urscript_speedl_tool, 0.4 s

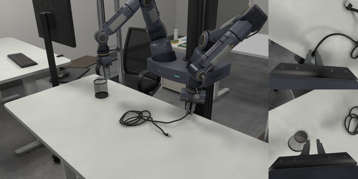R -178 536 1385, 6 100 -7, 43 -8 -90, 22. L 243 634 1122, -9 99 15, -98 -11 17, 11. Camera 679, -2 41 91, 100 4 0

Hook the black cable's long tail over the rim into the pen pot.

speedl(in_tool([0.038, 0.135, 0.031, -0.15, 0.09, 0.70]), a=5) # right
rq_move(204) # right
speedl(in_tool([0.000, 0.000, 0.000, 0.00, 0.00, 0.00]), a=5) # left
rq_move(255) # left
